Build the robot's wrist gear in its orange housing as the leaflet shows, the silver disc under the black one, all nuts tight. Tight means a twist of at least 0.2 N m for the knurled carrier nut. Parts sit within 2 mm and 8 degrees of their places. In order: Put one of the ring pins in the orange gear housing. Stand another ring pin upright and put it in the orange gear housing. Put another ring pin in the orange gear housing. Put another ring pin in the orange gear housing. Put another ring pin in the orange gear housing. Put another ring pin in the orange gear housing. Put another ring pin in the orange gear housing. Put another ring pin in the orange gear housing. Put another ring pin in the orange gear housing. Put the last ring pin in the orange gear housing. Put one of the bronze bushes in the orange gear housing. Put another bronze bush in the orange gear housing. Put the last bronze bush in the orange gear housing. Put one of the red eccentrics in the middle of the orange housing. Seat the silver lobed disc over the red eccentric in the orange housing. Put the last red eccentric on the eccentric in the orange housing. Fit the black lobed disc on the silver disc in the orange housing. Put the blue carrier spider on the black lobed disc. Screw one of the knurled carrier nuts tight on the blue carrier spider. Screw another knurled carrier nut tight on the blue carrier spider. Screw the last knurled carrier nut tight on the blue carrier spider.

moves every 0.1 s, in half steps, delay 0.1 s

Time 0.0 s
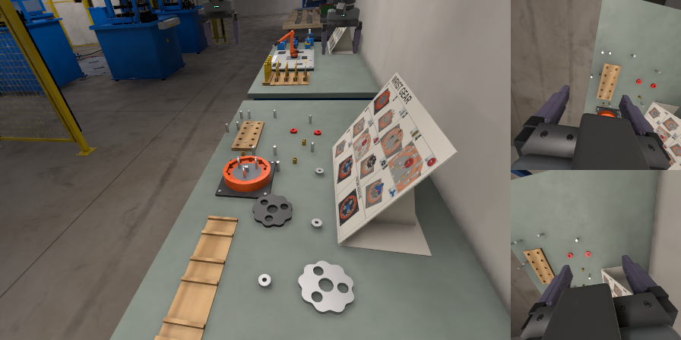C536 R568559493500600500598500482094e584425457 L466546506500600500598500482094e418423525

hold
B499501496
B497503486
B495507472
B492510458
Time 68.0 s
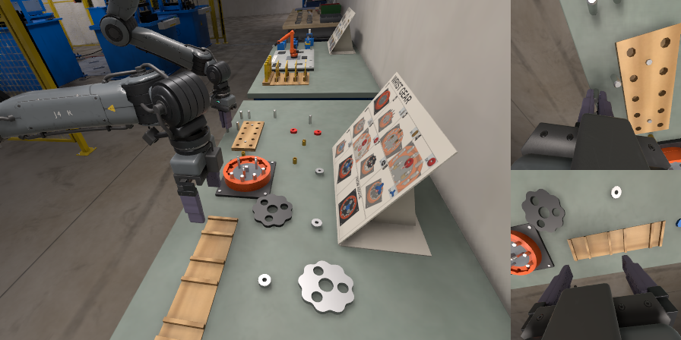C536 R467591346500600500482500402094e381538346 L460621489500600500581500441010e382525496

L503474473
L504456451
L506444432
L511450417
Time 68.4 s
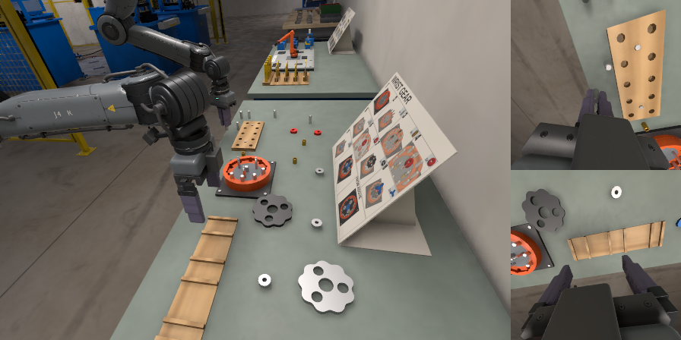C536 R467591346500600500482500402094e381538346 L461612479500600500581500441010e380523496

L511464411
L510482408
L509494406
L509500406
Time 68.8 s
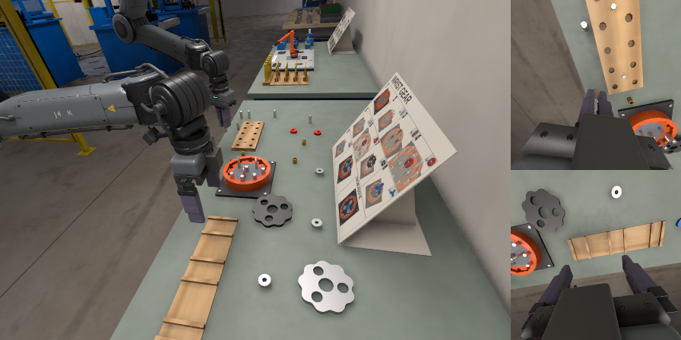C536 R467591346500600500482500402094e381538346 L464607459500600501581500441010e393528509

L509500406
L508500408
L508500408
L509500406
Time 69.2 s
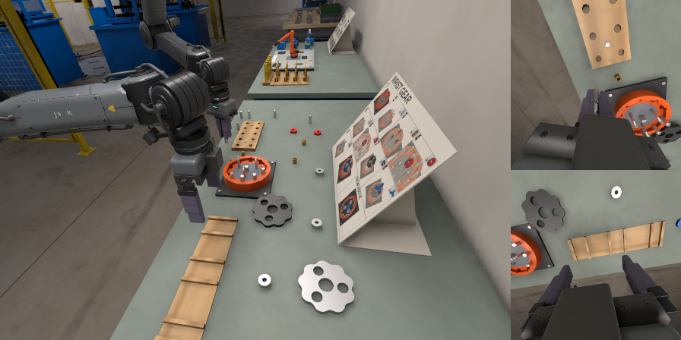C536 R467591346500600500482500402094e381537346 L466607436500600501581500441010e411536508

L509498406
L509498406
L510498408
L509500418
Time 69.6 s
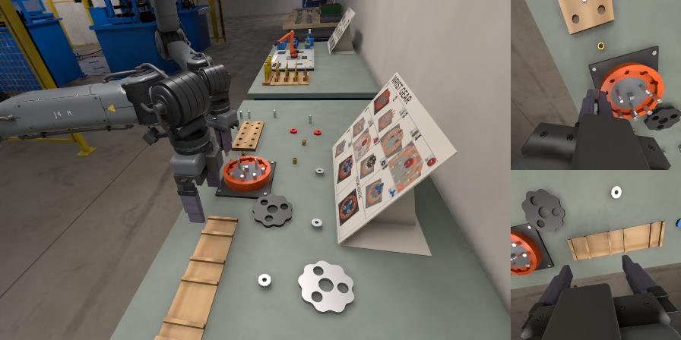C536 R467591346500600500482500402094e381538346 L468607415500600500581500441010e424542496

L507500430
L503500454
L502502475
L501508492
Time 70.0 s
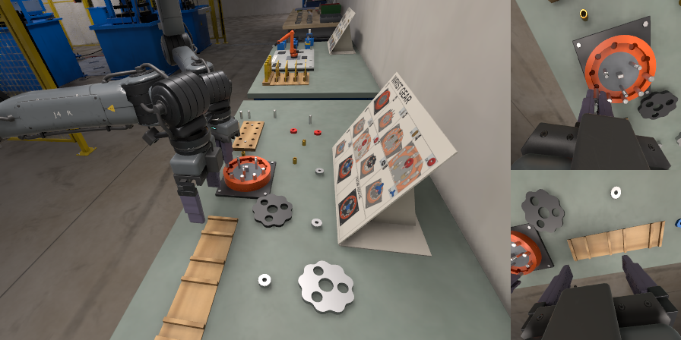C536 R467591346500600500482500402094e381538346 L469608407500600500581500441010e429543487

L501510498
L500508500
hold
hold
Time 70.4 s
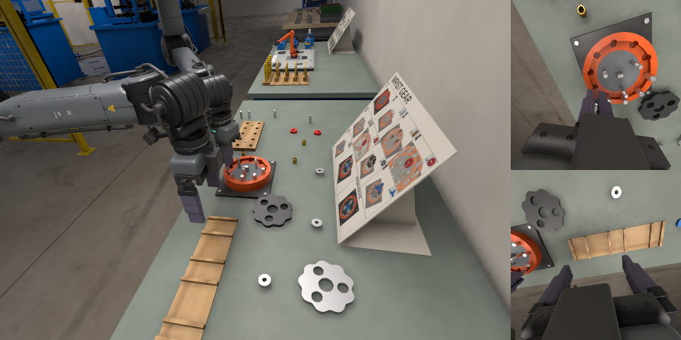C536 R467591346500600500482500402094e381538346 L469609407500600500581500441010e429543487

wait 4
L500506500
L497514501
L497522501
L497526501
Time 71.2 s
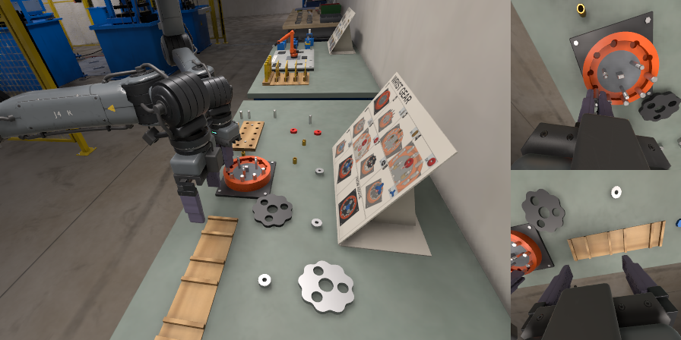C536 R467591346500600500482500402094e381538346 L469611407500600500581500441010e429543487

L500524500
L500518500
L500510500
hold
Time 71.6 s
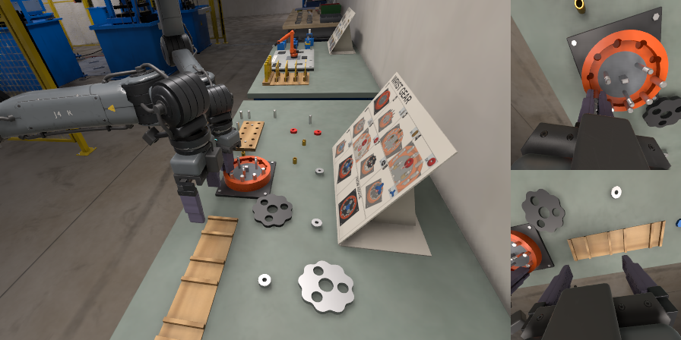C536 R467591346500600500482500402094e381538346 L469616407500600500581500441010e429544486

L500500500
hold
L500500500500500500511
hold
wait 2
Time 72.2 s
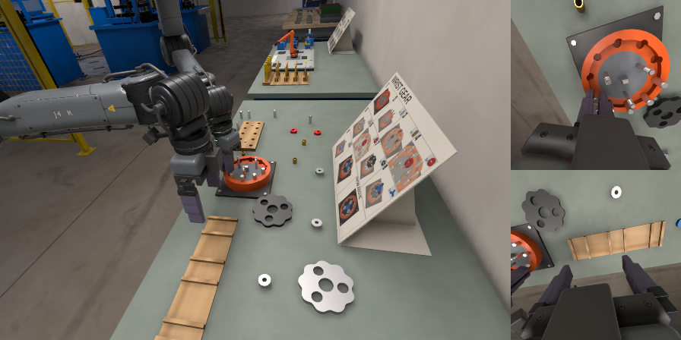C536 R467591346500600500482500402094e381538346 L469616407500600500581500441021e429544486

hold
hold
L500486500
L500472500
L500480500
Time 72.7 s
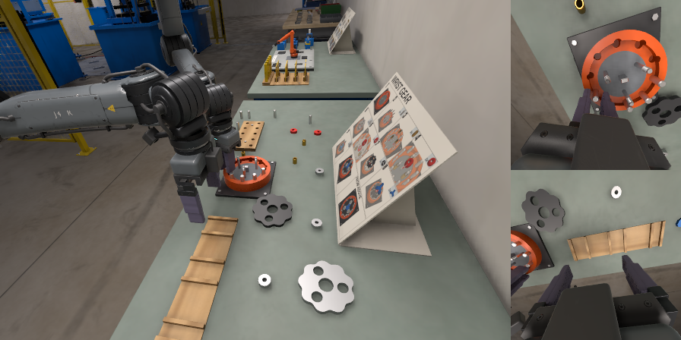C536 R467591346500600500482500402094e381538346 L469612407500600500581500441021e429543486

hold
Le508500503
hold
L502484507500502500505
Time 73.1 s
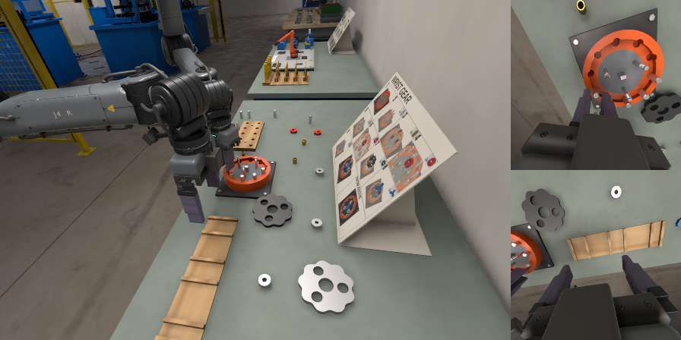C536 R467591346500600500482500402094e381537346 L469612407500600500581500441021e430543487

L500458513
L501452534499506502500
L503470565500510500500e457492534
L502490587500514500500
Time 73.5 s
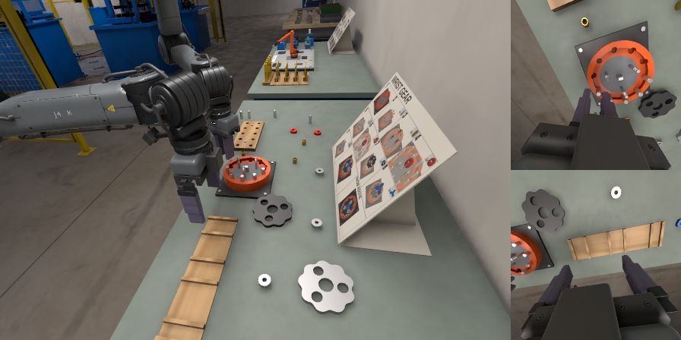C536 R467591346500600500482500402094e381538346 L469604414500600499578500437026e423542492

L503500602500518500500
L502502606500520500500
L504500607502518501500
L504500605502518501500
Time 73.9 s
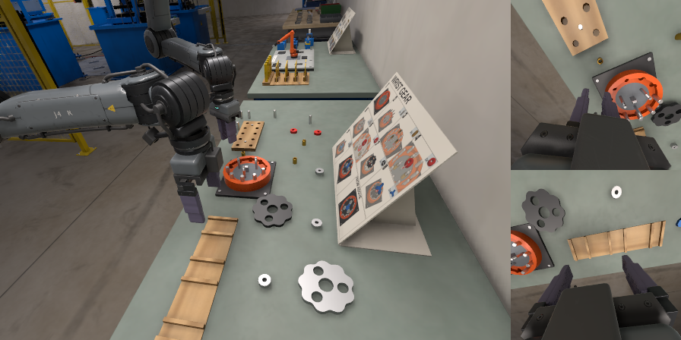C536 R467591346500600500482500402094e381538346 L470604441499600500567500425026e408537501

L504500605500518500500
L504502607501518498500
L504502607501518498500
L506500606502520501500
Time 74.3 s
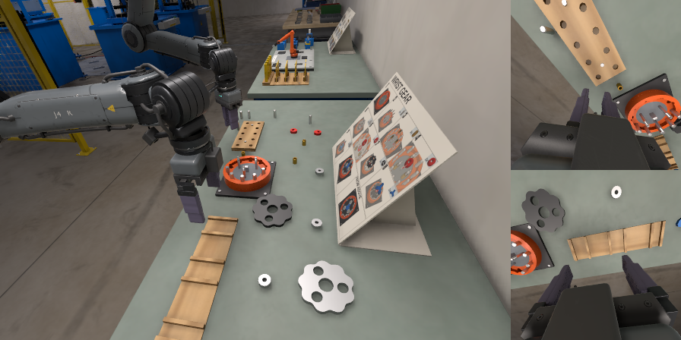C536 R467591346500600500482500402094e381538346 L471604462500600499557499418026e392531498

L504500605502520501500
L504500605503518499500
L506504601502516501500e518516415
L504516582500514500500e530520455
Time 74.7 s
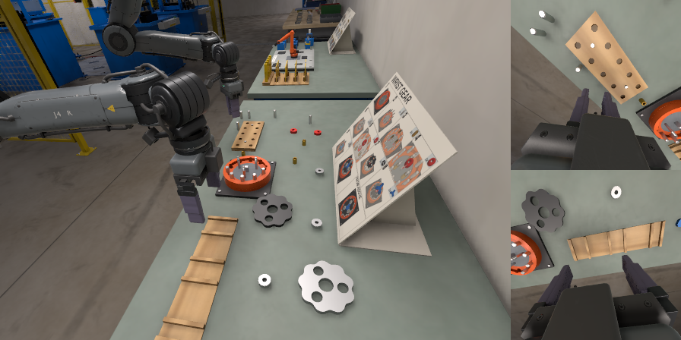C536 R467591346500600500482500402094e381538346 L471605485500600500544500410026e389532477

L503534552500510500500
L504540533
L502534513
L503522499
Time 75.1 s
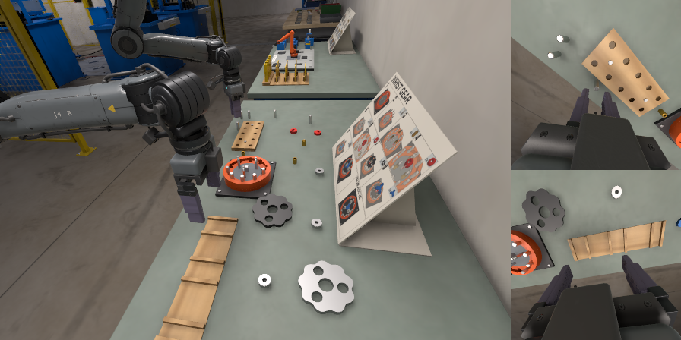C536 R467591346500600500482500402094e381538346 L471613493499600500540500408026e391533487

L501510496
hold
L500500500
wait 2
L500506500
